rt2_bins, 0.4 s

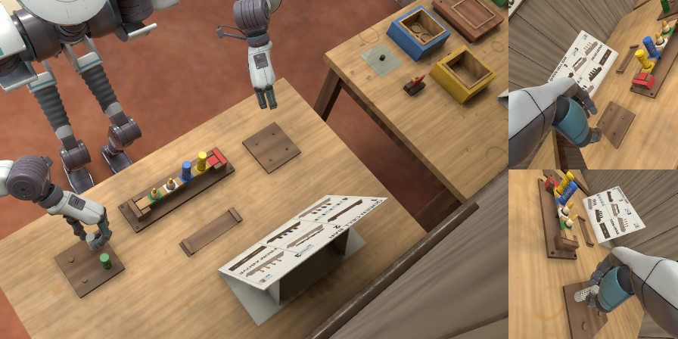R 651 -227 78, 28 -16 -95, 66 75 7, 17, tips 21 39 153, 30 76 155, 6 77 154. L 567 391 190, 15 21 -96, -93 37 -7, 32, tips 21 -32 153, 30 -84 154, 6 -84 154. Base. Camera 1194 -291 1449, -31 36 -88, 57 81 14

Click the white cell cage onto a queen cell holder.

0 128 128 130 128 128 128 251 128 128 128 128 127 128 128 126 127 128 128 128 128 128 128 186 128 128 128 128 128 128 128 128 128 128 128 128
